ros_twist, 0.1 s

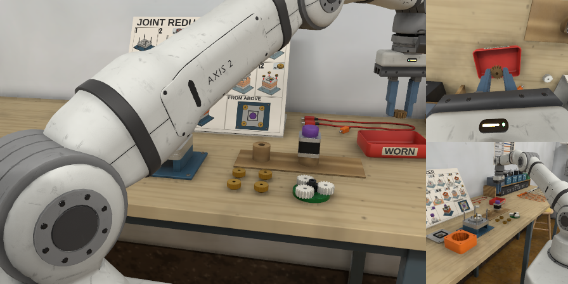R 663 -415 94, -1 0 -100, -15 99 0, 25. Base. Camera -222 -220 334, 91 21 -35, 22 -97 -1

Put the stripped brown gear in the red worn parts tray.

twist: {linear: {x: 0.000, y: 0.003, z: -0.082}, angular: {x: 0.00, y: 0.00, z: 0.00}}
gripper: {position: 0.023}
cmd_vel: {linear: {x: 0.000, y: 0.000}, angular: {z: 0.00}}
